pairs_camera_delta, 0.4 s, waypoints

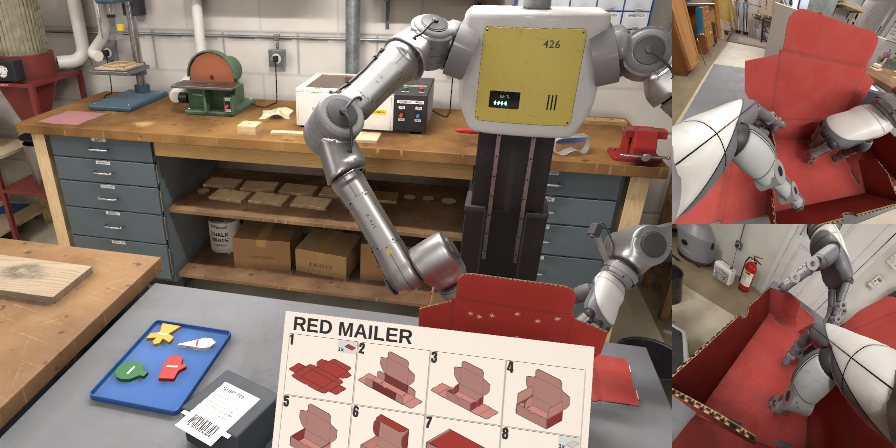R 296 253 1107, 1 90 43, 95 13 -29, 33, tips 13 14 134, 17 81 135, 7 47 78, -11 43 70. L 409 197 1060, -69 54 48, 19 -51 84, 104, tips 9 10 133, 25 -110 135, 7 -113 135, -12 -114 131. Base. Camera 1568, -1 -90 -43

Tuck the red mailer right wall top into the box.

R: position x=+0 y=+9 z=+6 rotation rx=-0.1 ry=+0.0 rz=-0.8 grip=+3 thumb thumb_x=+0 thumb_y=+1 thumb_z=+0 index index_x=+0 index_y=+7 index_z=+1 middle middle_x=+0 middle_y=+0 middle_z=+1 ring ring_x=+0 ring_y=+0 ring_z=+0 | L: position x=-11 y=+6 z=+16 rotation rx=+3.5 ry=-5.6 rz=-4.6 thumb thumb_x=+0 thumb_y=+0 thumb_z=+0 index index_x=+0 index_y=-1 index_z=+0 middle middle_x=-2 middle_y=+2 middle_z=+1 ring ring_x=+1 ring_y=+0 ring_z=+1
